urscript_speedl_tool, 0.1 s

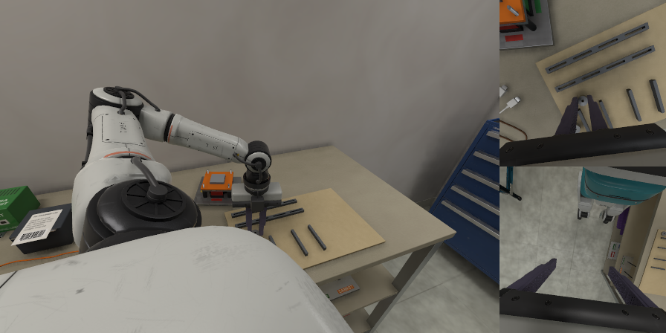R 319 188 -83, 0 100 0, -34 0 94, 128. L 17 510 432, 0 100 0, 100 0 6, 23. Base. Head 70 33. Camera 1393, 0 54 84, 100 0 0

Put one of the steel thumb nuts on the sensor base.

speedl(in_tool([0.000, 0.000, 0.000, 0.00, 0.00, 0.00]), a=5) # right
rq_move(0) # right
speedl(in_tool([0.000, -0.005, -0.071, 0.00, 0.00, 0.00]), a=5) # left
rq_move(255) # left
set_base([0.000, 0.000, 0.00])
set_head([0.00, 0.00])
